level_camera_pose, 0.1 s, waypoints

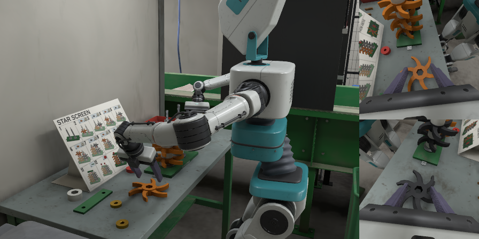R 81 574 1767, -12 82 -56, -98 0 21, 76. L -109 562 1202, 23 82 52, 92 0 -40, 76. Base. Camera 630, 0 27 96, 100 -1 0
R520643692488582444402500521076 L473640550523582552592500460076 B500500500

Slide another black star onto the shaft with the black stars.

R520643692488582444402500521036 B501500500
